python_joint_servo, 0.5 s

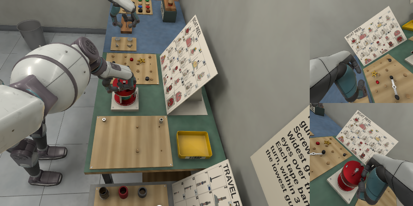R joints 89 41 -109 117 30 -62 84, 591 -46 107, 1 0 -100, 97 24 1, 8, tips 24 38 133, 26 78 135, 8 55 93. L joints 60 68 -65 121 42 -64 58, 606 304 188, 0 -1 -100, -100 0 0, 13, tips 24 -35 134, 26 -81 135, 9 -54 93. Torso joints 559. Base. Camera 643 -603 728, 11 62 -78, 99 -7 8
right.servo_j([1.547, 0.711, -1.910, 2.050, 0.529, -1.075, 1.463])
right.gripper.move(0.008)
right.move_thumb(0.024, 0.038, 0.133)
right.move_index(0.026, 0.078, 0.135)
right.move_middle(0.008, 0.055, 0.093)
left.servo_j([1.040, 1.188, -1.130, 2.111, 0.726, -1.125, 1.010])
left.gripper.move(0.013)
left.move_thumb(0.024, -0.035, 0.134)
left.move_index(0.026, -0.081, 0.135)
left.move_middle(0.009, -0.054, 0.093)
torso.move(0.559)
base.move(0.000, 0.000, 0.000)

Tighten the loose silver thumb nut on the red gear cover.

right.servo_j([1.546, 0.712, -1.909, 2.049, 0.530, -1.074, 1.463])
right.gripper.move(0.003)
right.move_thumb(0.024, 0.039, 0.134)
right.move_index(0.027, 0.070, 0.136)
left.move_thumb(0.024, -0.034, 0.133)
left.move_index(0.026, -0.082, 0.135)
left.move_middle(0.009, -0.054, 0.092)
